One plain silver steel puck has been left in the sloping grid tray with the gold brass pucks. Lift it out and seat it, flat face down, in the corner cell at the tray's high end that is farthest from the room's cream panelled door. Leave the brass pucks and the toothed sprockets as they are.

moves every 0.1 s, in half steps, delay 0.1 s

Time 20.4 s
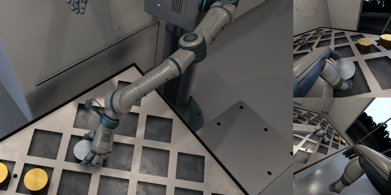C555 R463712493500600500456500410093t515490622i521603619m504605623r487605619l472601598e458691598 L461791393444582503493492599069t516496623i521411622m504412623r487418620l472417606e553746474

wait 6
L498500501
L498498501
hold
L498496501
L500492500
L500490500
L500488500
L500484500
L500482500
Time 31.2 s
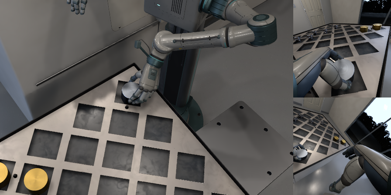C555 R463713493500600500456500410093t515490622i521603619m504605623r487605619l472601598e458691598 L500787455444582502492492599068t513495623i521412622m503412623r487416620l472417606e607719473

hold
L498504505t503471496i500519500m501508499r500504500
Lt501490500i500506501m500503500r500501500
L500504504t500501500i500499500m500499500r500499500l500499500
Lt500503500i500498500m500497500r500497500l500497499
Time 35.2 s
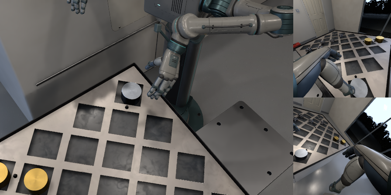C555 R463712493500600500456500410093t515490622i521603619m504605623r487605619l472601598e458691598 L515755444444583502492492599093t515510622i521396619m504394623r488394620l472399599e626717483

hold
hold
hold
hold
hold
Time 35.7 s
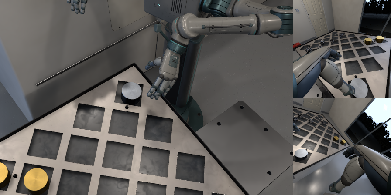C555 R463712493500600500456500410093t515490622i521603619m504605623r487605619l472601598e458691598 L515755444444583502492492599093t515510622i521396619m504394623r488394620l472399599e626717483

done
